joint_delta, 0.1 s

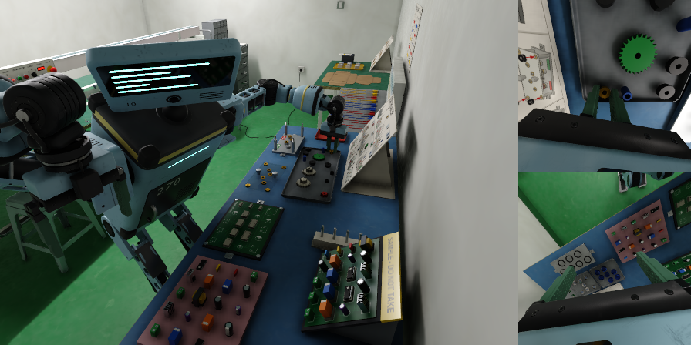R joints 29 123 32 104 130 -105 30, 378 -395 345, 0 0 -100, 0 100 0, 110. L joints 108 100 -84 87 -87 83 -99, 338 685 26, 0 0 -100, -100 -9 0, 20. Torso joints 330. Base. Camera 843 -562 682, -51 69 -51, 81 58 -2

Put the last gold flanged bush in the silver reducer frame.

L501501504501500505500480 B500500500
